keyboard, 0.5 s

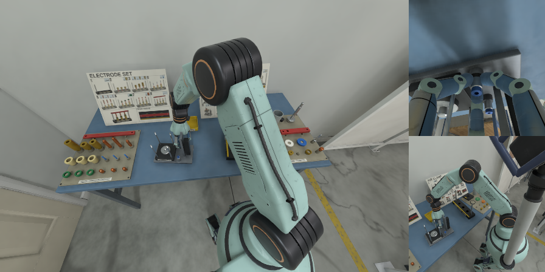R -128 619 390, -9 96 -28, 66 -15 -74, 11, tips 0 -14 145, 13 6 145, -10 6 146. Base. Head -24 54. Camera 1521, 0 81 58, 100 0 0

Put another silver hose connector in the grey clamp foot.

> r8 w2 q1 z16 thumb -1 -18 4 index 16 12 5 middle -16 10 4
